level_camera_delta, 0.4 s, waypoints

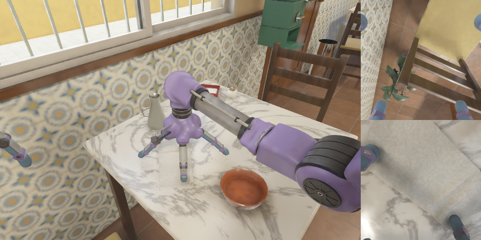R -7 558 564, 0 100 1, -1 -1 100, 159, tips 0 -90 179, 143 0 160, 0 89 179, -146 0 158. L -441 328 301, -8 100 0, 94 7 35, 195, tips 0 110 179, 110 0 179, 0 -110 179, -110 0 179. Camera 1326, -2 58 81, 100 3 0

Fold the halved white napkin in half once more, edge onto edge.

R500503503500500500527t500487499i504500497m499514499r500500500 L500500500
